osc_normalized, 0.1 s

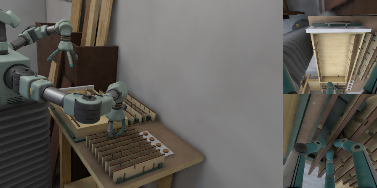R 368 -457 61, 0 0 -100, -22 -98 0, 22, tips 0 -19 147, 16 9 146, -16 9 147. L 454 150 266, 1 0 -100, 95 30 1, 142, tips 0 109 127, 95 -55 129, -95 -55 129. Base. Camera -367 -1246 715, 70 61 -37, 68 -72 11

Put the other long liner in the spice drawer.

[0.000, 0.000, 0.000, 0.000, 0.000, 0.000, 0.81, 0.000, 0.013, 0.000, -0.006, 0.000, 0.000, 0.012, 0.000, 0.000, 0.000, 0.000, 0.000, 0.000, 0.000, 0.000, -1.00, 0.000, 0.000, 0.000, 0.000, 0.000, 0.000, 0.000, 0.000, 0.000, 0.000, 0.000, 0.000]
